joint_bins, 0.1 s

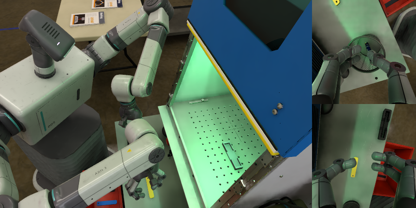R joints 117 26 -85 90 -101 103 1, 631 -85 880, 21 -22 -95, -51 -86 8, 27, tips 0 -23 129, 12 22 131, -12 21 130. L joints -22 139 54 130 -74 61 -92, 443 100 854, 19 -8 -98, -97 -20 -17, 12, tips 0 15 146, 12 -13 146, -12 -14 146. Torso joints 95. Camera 816 -326 1625, -37 58 -73, 84 54 0

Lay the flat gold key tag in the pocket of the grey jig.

128 128 128 128 128 128 128 54 128 128 128 128 128 128 128 128 128 130 127 130 127 132 131 126 25 128 128 128 128 128 128 128 128 128 128
